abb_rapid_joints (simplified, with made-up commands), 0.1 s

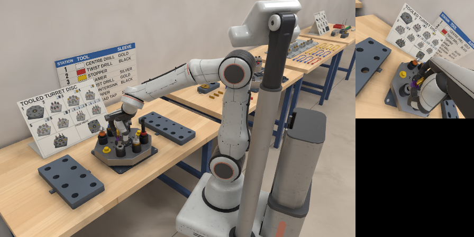R joints -4 -6 125 -44 38 45, 566 -10 144, -1 -1 -100, 90 -43 -1, 9, tips 25 47 153, 25 89 155, 9 64 89, -14 61 79, -31 59 72. Torso joints 449. Base. Camera -132 803 855, 39 -78 -50, -89 -45 1
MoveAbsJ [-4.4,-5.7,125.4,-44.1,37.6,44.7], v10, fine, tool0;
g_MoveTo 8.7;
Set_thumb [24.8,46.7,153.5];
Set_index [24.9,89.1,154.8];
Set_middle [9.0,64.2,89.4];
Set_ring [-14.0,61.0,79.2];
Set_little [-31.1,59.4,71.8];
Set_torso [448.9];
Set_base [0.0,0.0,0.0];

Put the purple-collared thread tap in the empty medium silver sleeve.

MoveAbsJ [-4.3,-5.0,126.3,-45.3,36.0,47.1], v80, fine, tool0;
g_MoveTo 0.0;
Set_thumb [26.8,65.7,144.4];
Set_index [28.7,69.1,144.0];
Set_middle [9.1,64.3,89.4];
Set_ring [-14.3,60.7,79.7];
Set_little [-30.5,59.4,71.8];
Set_base [-0.1,-0.2,0.0];
